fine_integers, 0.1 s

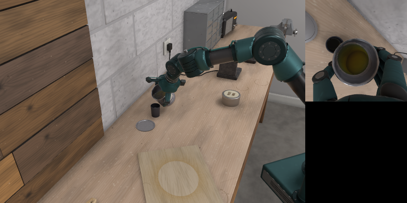R 552 499 92, 53 4 -85, 82 -25 51, 79, tips 0 -50 144, 35 40 146, 12 47 146, -12 47 146, -35 40 146. Camera -575 913 799, 81 -26 -53, -32 -95 -3
55191,49931,9234,21653,17003,6637,7917,0,-5048,14421,3454,3984,14619,1151,4697,14635,-1152,4681,14646,-3455,3954,14649

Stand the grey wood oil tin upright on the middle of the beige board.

55149,49730,9629,22347,16669,6883,6417,0,-1721,13924,3454,2726,14460,1151,3244,14539,-1152,3229,14547,-3455,2583,14458
